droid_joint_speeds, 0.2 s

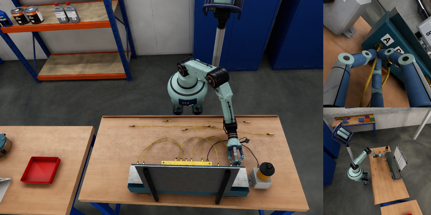R joints -32 52 101 34 -65 59, 638 281 59, 99 3 -16, 8 -96 27, 2, tips 0 -10 145, 8 4 145, -8 4 144. Torso joints 280. Base. Camera 1204 -17 1310, -62 -11 -78, -6 99 -10

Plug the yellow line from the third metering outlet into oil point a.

[-0.01, -0.01, 0.04, 0.01, -0.03, 0.02, 1.00, 0.000, 0.000, 0.000, -0.007, -0.008, -0.001, 0.005, -0.003, -0.004, 0.000, 0.000, 0.000, 0.00]
